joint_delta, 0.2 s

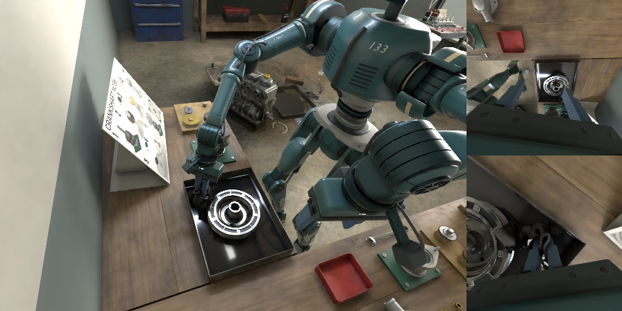R joints 78 1 -117 44 -80 47 4, 605 -8 28, 21 18 -96, 64 -77 -1, 12. L joints 109 48 -103 64 -68 98 82, 535 347 334, -8 -19 -98, 91 -42 0, 76. Torso joints 456. Base. Camera 819 443 699, -42 -58 -70, -86 49 11

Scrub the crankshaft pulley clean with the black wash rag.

R491493500484501498493495 L498497500494500500497500
